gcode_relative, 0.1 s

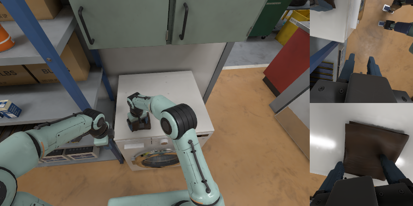R 445 53 17, -2 4 -100, 42 -91 -4, 88. L 302 188 117, 0 1 -100, -100 -4 0, 32. Camera 29 -7 767, 60 -6 -80, -10 -100 0

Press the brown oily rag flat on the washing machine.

T1 G91 G1 X-0.7 Y1.7 Z0.2 A0.0 B0.0 C0.0 S87.6
